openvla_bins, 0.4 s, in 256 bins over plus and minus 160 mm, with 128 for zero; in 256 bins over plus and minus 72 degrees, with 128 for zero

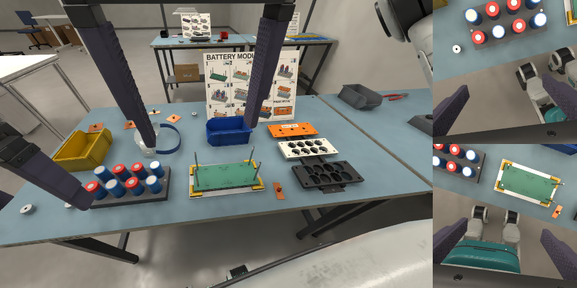R -17 -25 194, 0 70 71, 96 -20 20, 128. L -281 90 231, 0 70 71, 100 0 0, 128. Base. Camera 426, 0 -70 -71

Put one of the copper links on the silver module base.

128 128 128 128 128 128 255 128 128 128 128 128 128 255 135 128 121
